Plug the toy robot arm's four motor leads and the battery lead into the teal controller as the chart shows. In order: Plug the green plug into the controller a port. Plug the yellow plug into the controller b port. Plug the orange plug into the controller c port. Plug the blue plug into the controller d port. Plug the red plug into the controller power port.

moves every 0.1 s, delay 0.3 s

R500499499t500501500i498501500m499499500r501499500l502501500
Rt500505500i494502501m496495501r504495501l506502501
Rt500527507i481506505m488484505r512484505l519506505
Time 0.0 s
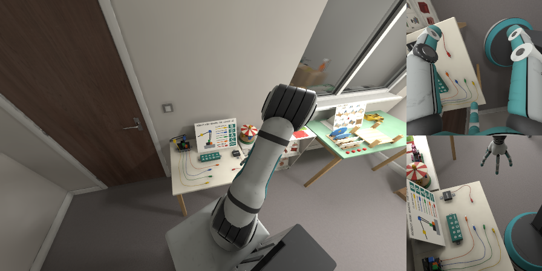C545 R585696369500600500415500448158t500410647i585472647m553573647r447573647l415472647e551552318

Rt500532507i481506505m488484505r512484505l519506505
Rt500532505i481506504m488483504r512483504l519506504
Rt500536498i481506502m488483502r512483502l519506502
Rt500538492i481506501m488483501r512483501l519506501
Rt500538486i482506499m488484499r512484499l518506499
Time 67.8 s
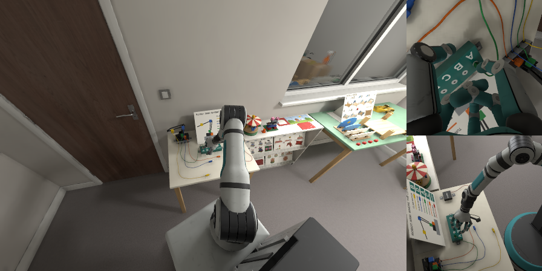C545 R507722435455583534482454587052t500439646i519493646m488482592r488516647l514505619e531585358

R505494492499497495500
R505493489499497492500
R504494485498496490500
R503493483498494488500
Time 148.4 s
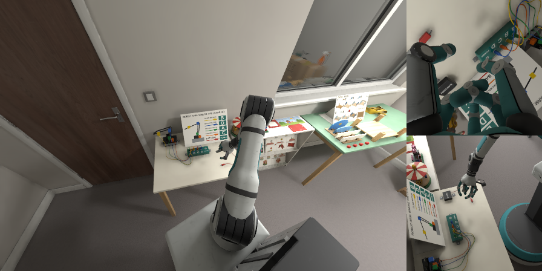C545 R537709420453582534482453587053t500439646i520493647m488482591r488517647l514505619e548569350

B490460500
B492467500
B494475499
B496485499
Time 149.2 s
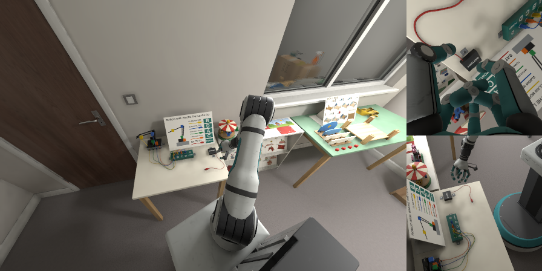C545 R539709415453582534482453587053t500439646i520493647m488482591r488517647l514505619e552569346

hold
hold
hold
hold
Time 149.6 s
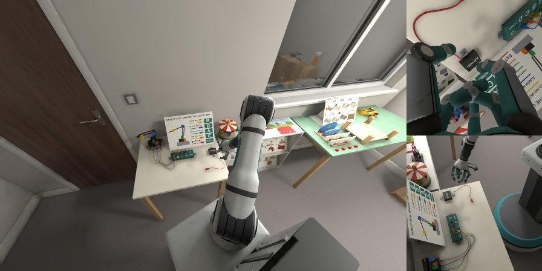C545 R530705420453582534481453587053t500439646i520493647m488482591r488517647l514505619e545566350

R499499498499501500500
R497499496498502500500
R495499495497503501500
R494499494495504501500
R494500493494505501500
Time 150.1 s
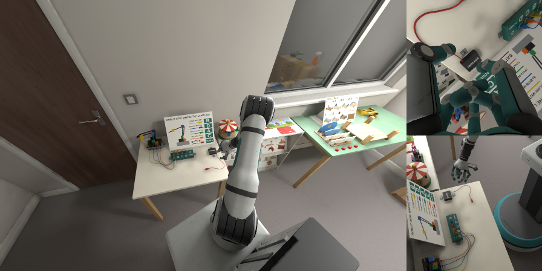C545 R530705419453582533482454587053t500439646i520493647m488482591r488517647l514505619e545566350

R493500492493506501500
R491500491492507501500
R490501491491508501500
R489502490490508502500
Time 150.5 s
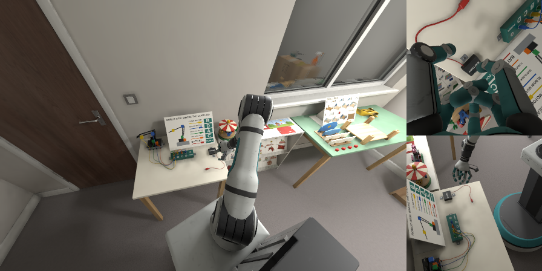C545 R527706417454584530489461592053t500439646i520493647m488482591r488517647l514505619e543565350

R489502489489509502500
R489502488487511502500
R488502489486512502500
R489502489486512502500
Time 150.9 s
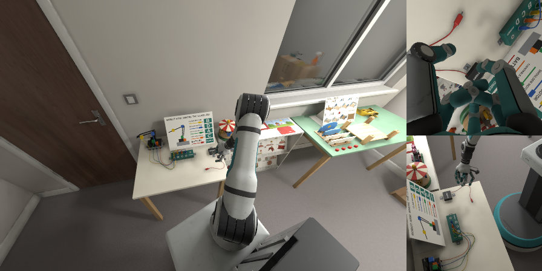C545 R523707413456587523501475597053t500439646i520493647m488482591r488517647l514505619e540564350

R490503489486511502500
R491504490486512503500
R490504491486512503500
R491504493486512502500
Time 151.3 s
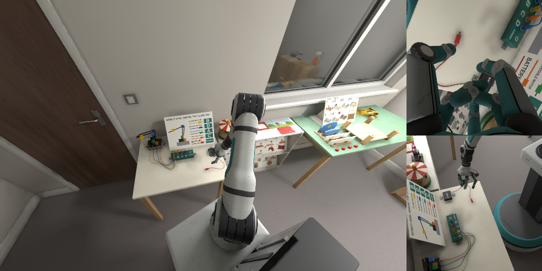C545 R518708408457589512520496598053t500439646i520493647m488482591r488517647l514505619e537563351

R492504493486512502500
R494505493486512502500
R494505493487512502500
R494505493487512503500
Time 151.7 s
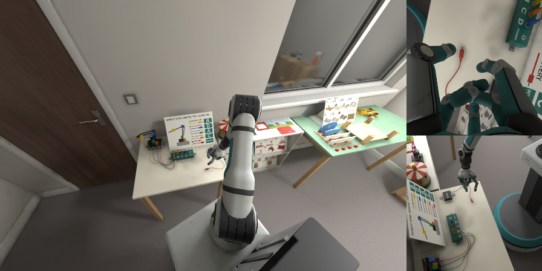C545 R514711404455589501537518591053t500439646i520493647m488482591r488517647l514505619e535566353

R495505495486511503500
R496505495486511502500
R496505495486512502500
R496506496486512503500
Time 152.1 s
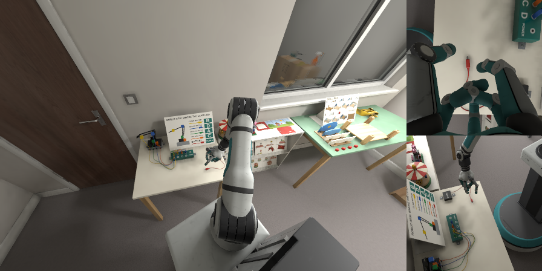C545 R511713401451587491552537577053t500439646i520493647m488482591r488517647l514505619e534570356

R497506496487512503500
R497506497487512502500
R497506497486512502500
R498507497486512502500
